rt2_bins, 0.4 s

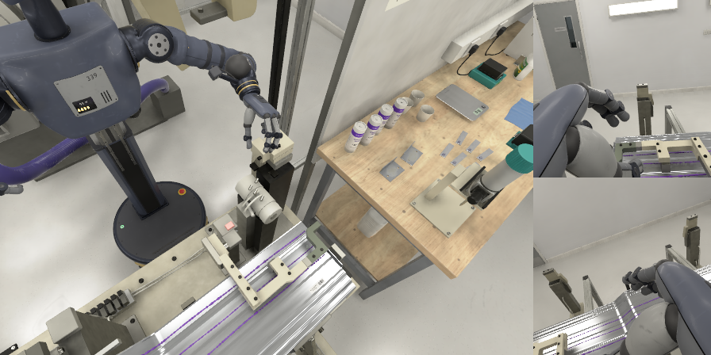R 493 -229 816, 46 64 -61, 83 -55 5, 96, tips 15 -12 123, 21 106 124, 4 106 125, -13 107 122, -28 104 102. L 525 274 668, 52 -47 -71, -85 -28 -44, 48, tips 16 -17 124, 23 -79 125, 6 -81 125, -10 -40 65, -22 -39 59. Camera 888 -40 1271, -38 38 -84, 62 78 7

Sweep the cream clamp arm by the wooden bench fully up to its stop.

0 128 128 128 128 128 128 0 128 128 128 128 128 128 128 128 128 128 128 128 128 128 128 180 89 86 155 133 127 104 128 134 128 128 125 128 128 125 128 128 128 129 128 128 129
